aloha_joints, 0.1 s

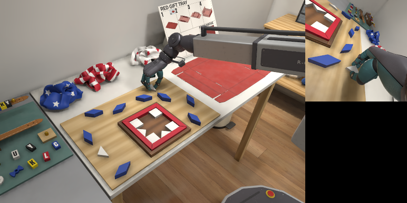R joints -19 75 218 39 -62 -78, 691 335 826, 0 3 -100, 15 99 3, 17, tips 16 31 121, 24 62 123, 7 64 123, -8 31 74, -17 31 65. Torso joints 701. Base. Camera -87 800 1492, 66 -40 -64, -49 -87 4
[-0.326, 1.313, 0.218, 0.685, -1.078, -1.358, 0.18, 0.016, 0.031, 0.121, 0.024, 0.062, 0.123, 0.007, 0.064, 0.123, -0.008, 0.031, 0.074, -0.017, 0.031, 0.065, 0.701, 0.000, 0.000, 0.000]

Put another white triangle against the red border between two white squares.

[-0.326, 1.331, 0.214, 0.679, -1.092, -1.346, 0.02, 0.017, 0.043, 0.119, 0.023, 0.056, 0.122, 0.006, 0.057, 0.121, -0.008, 0.030, 0.070, -0.016, 0.030, 0.062, 0.701, 0.000, 0.000, 0.000]
